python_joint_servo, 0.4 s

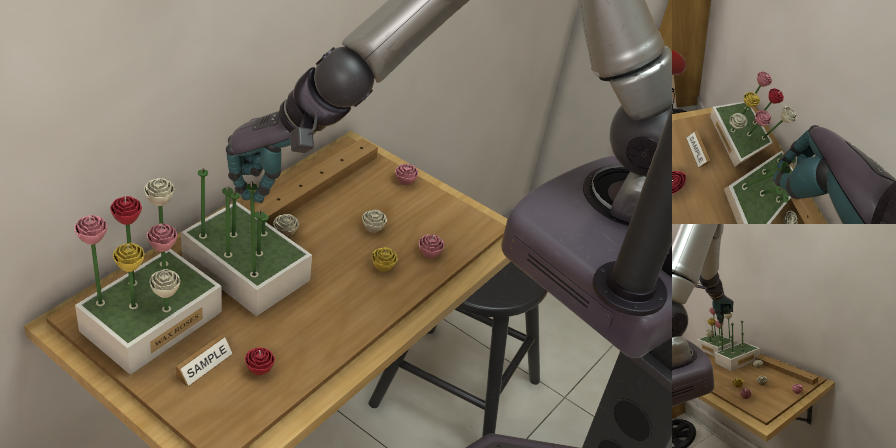R joints -24 35 33 107 -82 22 79, 403 405 1007, 0 0 -100, 76 65 0, 0, tips 16 39 124, 16 57 125, 6 44 66, -10 41 59, -22 41 53. Torso joints 757. Base. Camera -476 985 1848, 58 -49 -65, -59 -80 7
arm.servo_j([-0.420, 0.607, 0.577, 1.870, -1.425, 0.377, 1.381])
arm.gripper.move(0.000)
arm.move_thumb(0.016, 0.039, 0.124)
arm.move_index(0.016, 0.057, 0.125)
arm.move_middle(0.006, 0.044, 0.066)
arm.move_ring(-0.010, 0.041, 0.059)
arm.move_little(-0.022, 0.041, 0.053)
torso.move(0.757)
base.move(0.000, 0.000, 0.000)

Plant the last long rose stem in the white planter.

arm.servo_j([-0.434, 0.617, 0.559, 1.872, -1.463, 0.368, 1.421])
arm.move_thumb(0.016, 0.045, 0.122)
arm.move_index(0.017, 0.051, 0.123)
arm.move_ring(-0.011, 0.042, 0.058)
arm.move_little(-0.021, 0.041, 0.054)
